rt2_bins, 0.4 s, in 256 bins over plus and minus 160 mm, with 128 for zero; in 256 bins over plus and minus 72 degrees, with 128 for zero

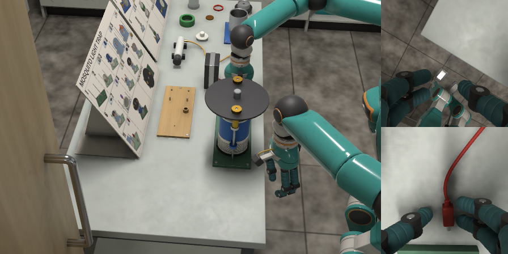R 557 -59 18, -2 8 -100, -95 -31 0, 26, tips 0 -22 145, 12 21 146, -12 21 147. L 352 349 150, 0 0 -100, 68 -74 0, 30, tips 0 24 145, 12 -23 146, -12 -23 146. Base. Camera 292 1208 1140, 23 -68 -69, -95 -32 1

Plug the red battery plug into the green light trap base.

0 127 128 127 128 128 128 222 128 132 128 128 125 127 128 123 128 128 128 128 128 128 128 195 128 128 128 128 128 128 128 128 128 128 128 128
